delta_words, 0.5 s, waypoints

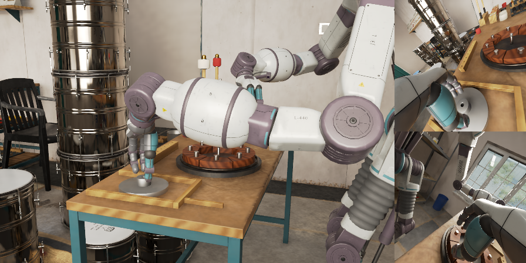R 199 245 1337, -1 93 -36, -1 -36 -93, 53, tips 21 22 153, 34 95 155, 9 95 154. L -144 334 1001, 0 100 0, 41 0 -91, 58, tips 21 -19 153, 34 -97 155, 9 -97 155. Camera 390, 0 22 98, 100 -1 0

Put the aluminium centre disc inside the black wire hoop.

R right 12 up 13 away 112 tipaway 6 cw 5 tipright 1 open 7t500496500i500503500m500504500 L down 18 tipaway 0 open 1t500500500i500500500m500500500
